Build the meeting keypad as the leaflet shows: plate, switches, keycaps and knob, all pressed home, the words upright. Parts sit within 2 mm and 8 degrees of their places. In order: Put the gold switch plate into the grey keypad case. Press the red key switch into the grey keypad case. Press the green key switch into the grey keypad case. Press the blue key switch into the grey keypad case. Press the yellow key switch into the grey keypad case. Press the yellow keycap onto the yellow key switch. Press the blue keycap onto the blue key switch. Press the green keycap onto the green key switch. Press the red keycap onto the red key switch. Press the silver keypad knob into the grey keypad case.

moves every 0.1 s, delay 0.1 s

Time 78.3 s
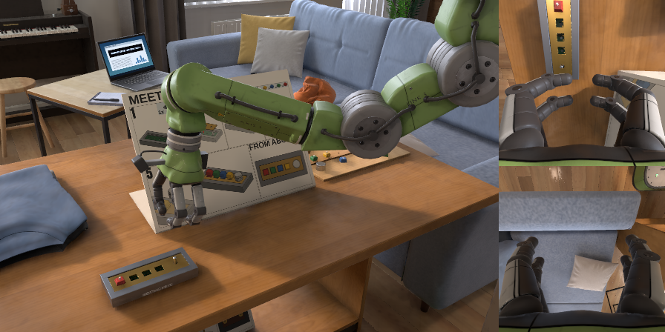C527 R734592618500600499415500447126t518426647i518574647m482574647r482426647e699540550 L471622435484598492449499586026t518521631i518479631m482479631r482521631e555574431

L539501530499500502500
L539501530499500501500
L537501529499500502500
L536501529499500502500
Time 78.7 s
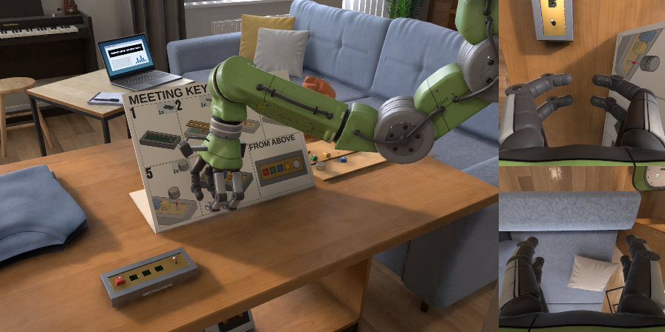C527 R734592618500600499415499447126t518426647i518574647m482574647r482426647e699540550 L486622448480597489449499586026t518521631i518479631m482479631r482521631e570576431

L537502529498500502500
L538502529498500503500
L538502528499500503500
L537501528499500503500
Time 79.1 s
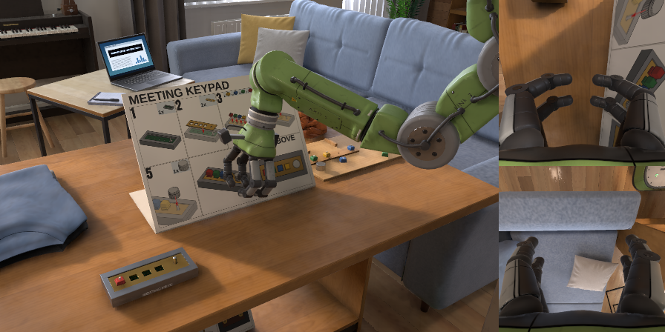C527 R734592618500600499415500447126t518426647i518574647m482574647r482426647e699540550 L502623461475596486449499586026t518521631i518479631m482479631r482521631e580577427

L538500528498500502500
L539499527498500502500
L538499526499500503500
L538500526499500503500
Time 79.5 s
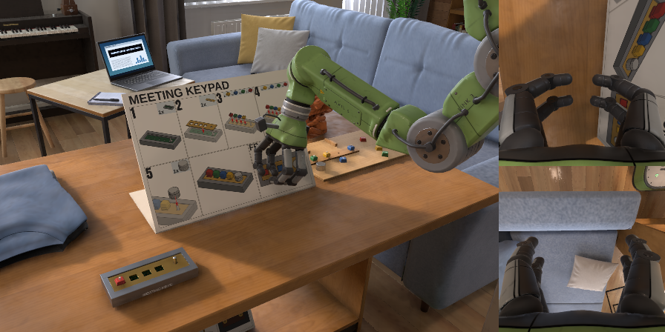C527 R734592618500600499415500447126t518426647i518574647m482574647r482426647e698540550 L518622473470594483449499586026t518521631i518479631m482479631r482521631e582576423

L539501526499500502500
L540501525499500502500
L541500526499500502500
L542499527498500502500
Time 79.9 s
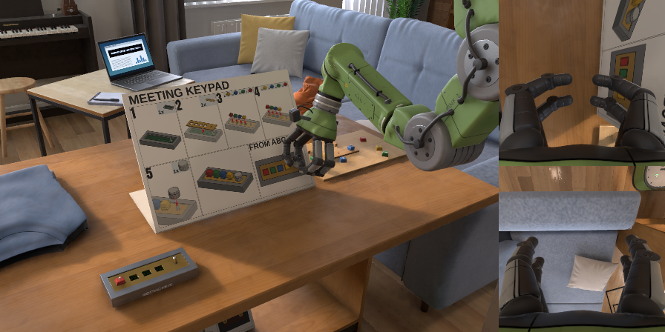C527 R734592618500600499415500447126t518426647i518574647m482574647r482426647e698540550 L535622484466592481449499586026t518521631i518479631m482479631r482521631e580576424

L542499526498500502500
L540499527499500502500
L536500530499500502500
L532500535499499501500
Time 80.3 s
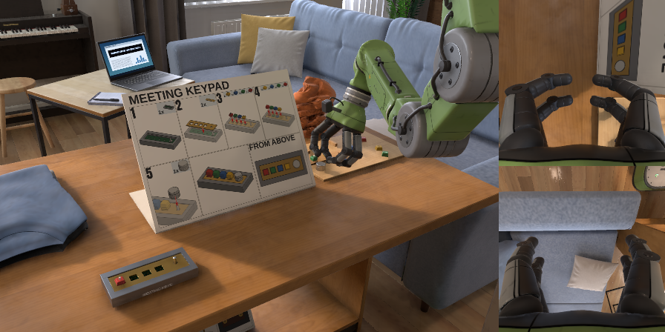C527 R734592618500600499415500447126t518426647i518574647m482574647r482426647e698540550 L551622496462590479449499586026t518521631i518479631m482479631r482521631e578574433

L527501542499500501500e504491547
L521502547499500501500
L507504541499500501500
L491506532
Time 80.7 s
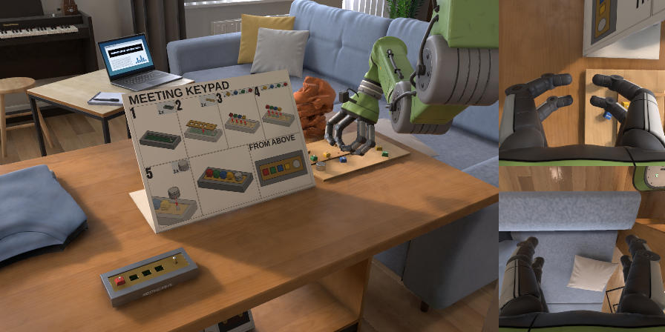C527 R734592618500600499415500447126t518426647i518574647m482574647r482426647e698540550 L559623514459588476449500586026t518521631i518479631m482479631r482521631e580571452

L475510530
L465515531
L466517527
L473517520
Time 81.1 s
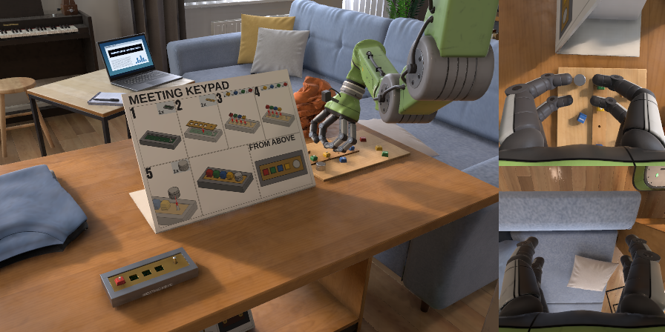C527 R734592618500600499415500447126t518426647i518574647m482574647r482426647e698540550 L548629526460588475448501586026t518521631i518479631m482479631r482521631e576572465

L483515511
L490513505
L495508501
L497502499
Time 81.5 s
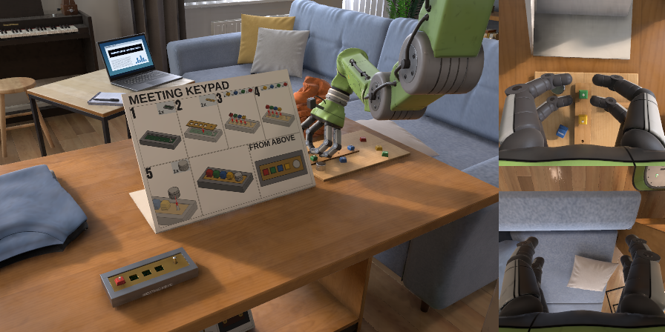C527 R734592618500600499415499447126t518426647i518574647m482574647r482426647e699540550 L543635530460588476449500586026t518521631i518479631m482479631r482521631e574573468

hold
hold
hold
hold
hold
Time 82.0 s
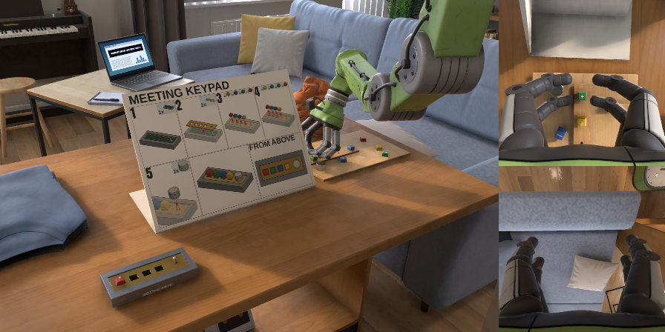C527 R734592618500600499415499447126t518426647i518574647m482574647r482426647e698540550 L542635530460588476449500586026t518521631i518479631m482479631r482521631e574573468

hold
L499499498
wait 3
L499500499
L498502499
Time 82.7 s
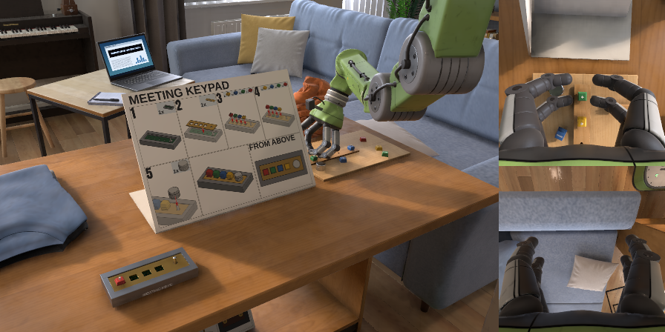C527 R734592618500600499415499447126t518426647i518574647m482574647r482426647e698540550 L542635530460588476449500586026t518521631i518479631m482479631r482521631e574573468

L498503499
L498503499
L498503500
L499503500
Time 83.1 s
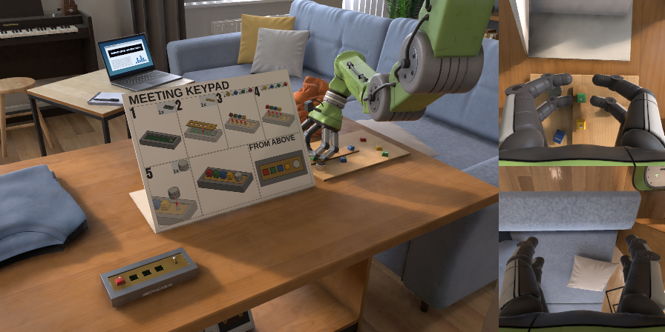C527 R734592618500600499415499447126t518426647i518574647m482574647r482426647e698540550 L541636530460588476449500586026t518521631i518479631m482479631r482521631e574573468

L499502499
hold
hold
hold
L501499498t500493500i500505500m500505500r500495500
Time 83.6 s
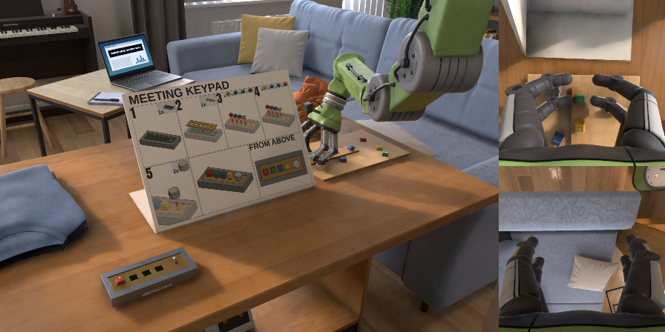C527 R734592618500600499415499447126t518426647i518574647m482574647r482426647e698540550 L541637530460588476449500586026t518521631i518479631m482479631r482521631e574574468

L502500498
Li500505500m500505500r500495500
Lt500497500i500505500m500505500r500495500
Lt500498500i500505500m500505500r500495500
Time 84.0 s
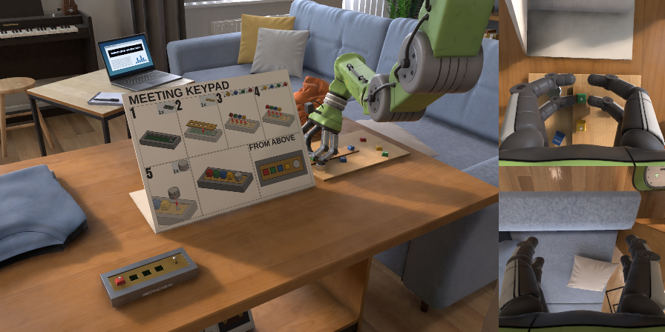C527 R734592618500600499415499447126t518426647i518574647m482574647r482426647e698540550 L542637530460588476449500586014t518514631i518485631m482485631r482515631e574574468

Lt500498500i500505500m500505500r500495500
Lt500497500i500505500m500505500r500495500
Lt500496500i500505500m500500499r500500499
Lt500496499i500505500m500500499r500500499
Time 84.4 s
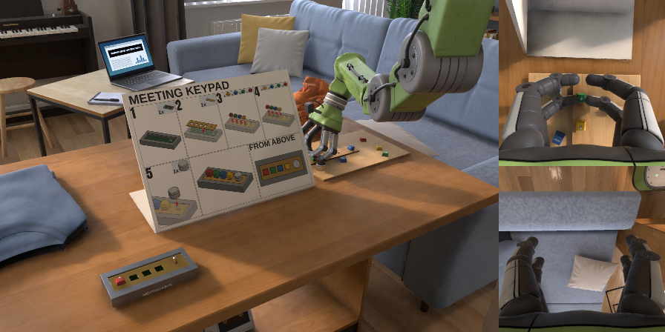C527 R734592618500600499415499447126t518426647i518574647m482574647r482426647e698540550 L542637530460588476449500586005t518511631i518490631m482487632r482513632e574574468

Lt500496499i500505500
Lt500496500i500504500
Lt500496500
Lt500501500i500501500m500501500r500499500
Lt500499498i500504497m500504498r500496498
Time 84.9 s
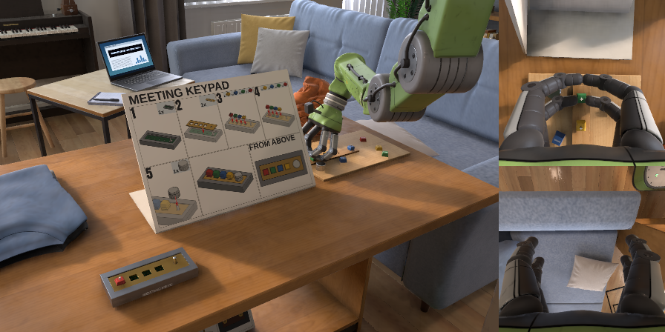C527 R734592618500600499415499447126t518426647i518574647m482574647r482426647e698540550 L542637530460588476449500586000t518508631i518494632m482487631r482513631e574574468

Lt500498497i500506496m500506497r500494497
Li500506496
Lt500497498i500506497m500507497r500493497
hold
Li500506497e500504501
L500499498
L500492498m500507496
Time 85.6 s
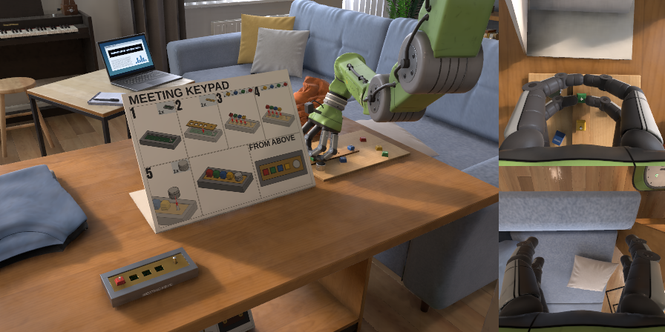C527 R734592618500600499415499447126t518426647i518574647m482574647r482426647e699541550 L542637530460588477449499586000t518507630i518496630m482487631r482513631e574575468

L501484498
L506478494
L512477488
L524480479r500493496
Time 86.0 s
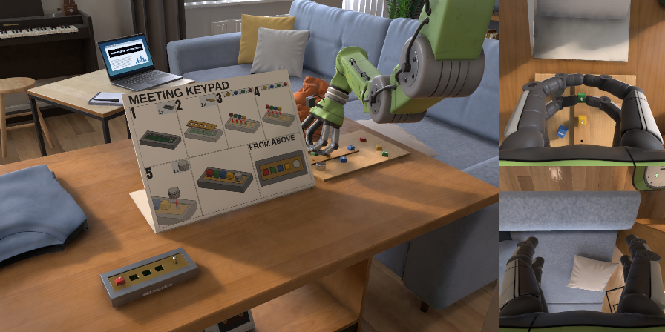C527 R734592618500600499415499447126t518426647i518574647m482574647r482426647e699540550 L544630529460588477449499586000t518507630i518496630m482487631r482513631e575574465

L535484471
L535488468
L526491469
L509495464
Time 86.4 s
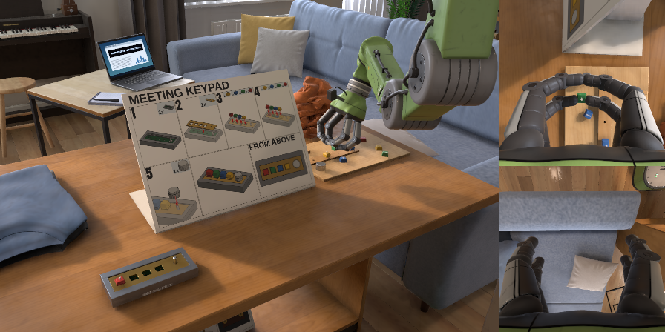C527 R734592618500600499415499447126t518426647i518574647m482574647r482426647e699540550 L557624518459589478449498586000t518507630i518496630m482487631r482513631e579573453

L493497455e497504460
L480498451
L472498455
L467499461499500501500
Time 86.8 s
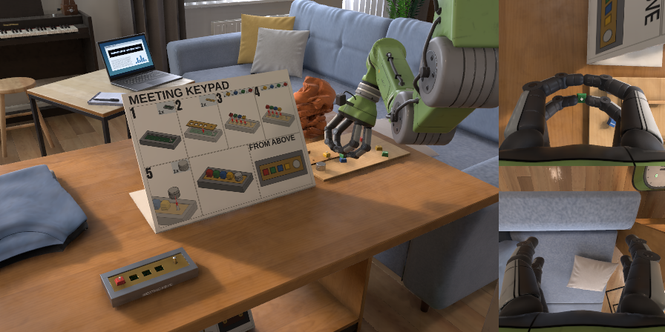C527 R734592618500600499415499447126t518426647i518574647m482574647r482426647e699540550 L553622500460589478449499586000t518507630i518496630m482487631r482513631e578575436

L462499466
L460499470
L459500473
L458501474
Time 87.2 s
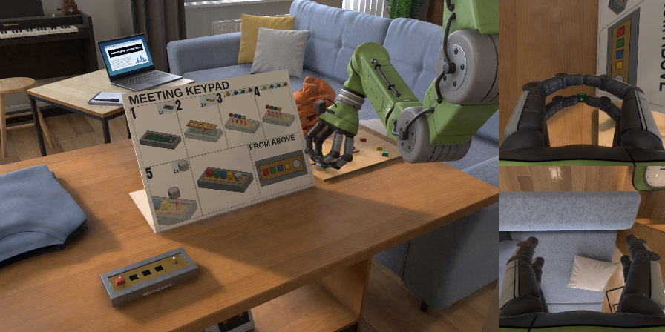C527 R734592618500600499415499447126t518426647i518574647m482574647r482426647e699540550 L538622487459589477449499586000t518507630i518496630m482487631r482513631e579577426

L459501473
L460499472
L460498470
L460498469
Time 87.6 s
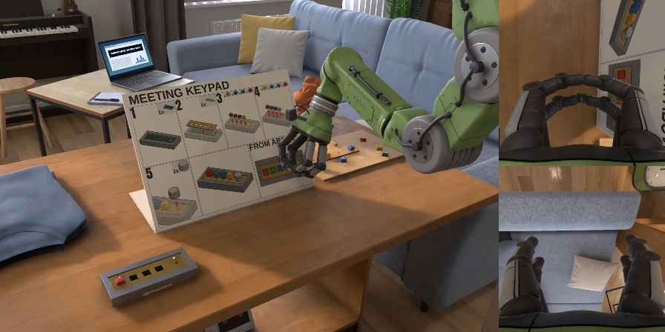C527 R734592618500600499415499447126t518426647i518574647m482574647r482426647e699540550 L521622476460589477449499586000t518507630i518496630m482487631r482513631e582578422

L461499469
L460501469
L459501469
L460500469
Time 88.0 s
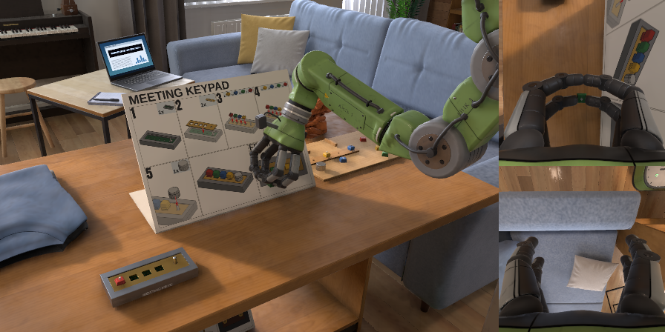C527 R734592618500600499415499447126t518426647i518574647m482574647r482426647e699540550 L505621463460589477449499586000t518507630i518496630m482487631r482513631e583579424

L461500469
L461500468
L462499467
L464500467
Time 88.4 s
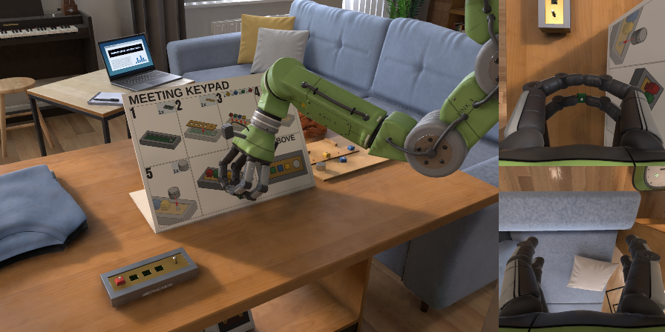C527 R734592618500600499415499447126t518426647i518574647m482574647r482426647e699540550 L489621450460588477449499586000t518507630i518496630m482487631r482513631e579580428

L464502466500500501500
L464504466
L464505465
L464506464
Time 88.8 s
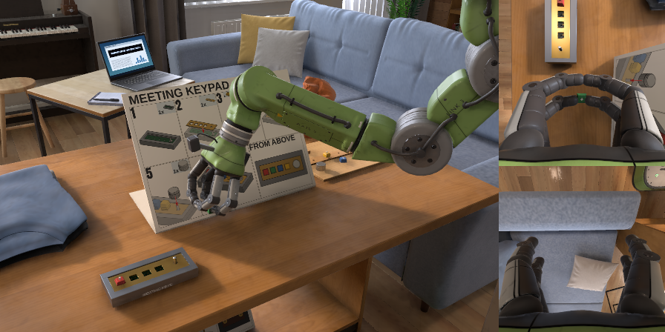C527 R734592618500600499415499447126t518426647i518574647m482574647r482426647e699540550 L475622437459588477449499586000t518507630i518496630m482487631r482513631e571580430

L464505463
L465503464
L467501466
L468502467
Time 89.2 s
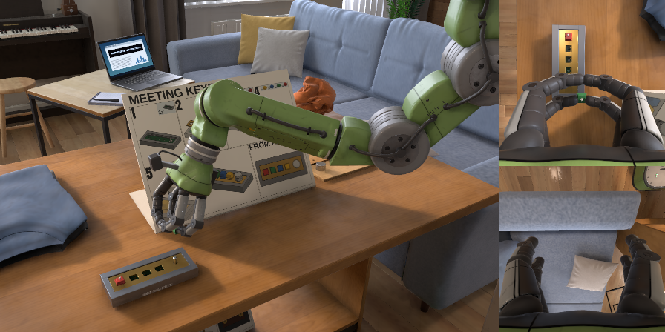C527 R734592618500600499415499447126t518426647i518574647m482574647r482426647e699540550 L460624422459588477449499586000t518507630i518496630m482487631r482513631e560579430

L470505468
L475511472
L480517478
L486517484
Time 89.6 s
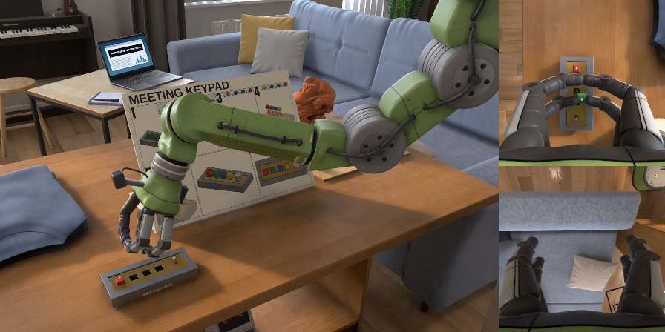C527 R734592618500600499415499447126t518426647i518574647m482574647r482426647e699540550 L449627410459588477449499586000t518507630i518496630m482487631r482513631e550578427

L491514488
L495509492
hold
hold
